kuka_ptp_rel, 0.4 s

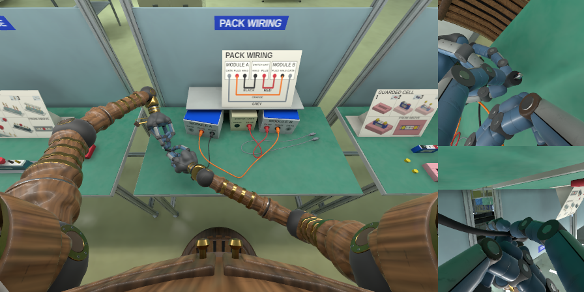R joints 47 19 -109 104 -18 -31 -2, 575 254 116, 66 69 -31, -30 62 73, 0, tips 0 35 114, 12 0 178, 0 -8 139, -11 0 178. L joints 39 69 -98 55 111 -110 -63, 608 288 137, -72 -31 -62, -21 95 -23, 0, tips 0 -35 115, 24 0 179, -1 8 140, -25 1 179. Torso joints 496. Base. Head 0 56. Camera 108 3 878, 55 0 -83, 0 -100 0

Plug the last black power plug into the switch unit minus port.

R: PTP_REL {A1 5.75, A2 0.22, A3 -4.98, A4 2.36, A5 -1.20, A6 -1.40, A7 2.20}
L: PTP_REL {A1 9.92, A2 3.24, A3 -0.76, A4 12.89, A5 2.38, A6 12.27, A7 8.78}
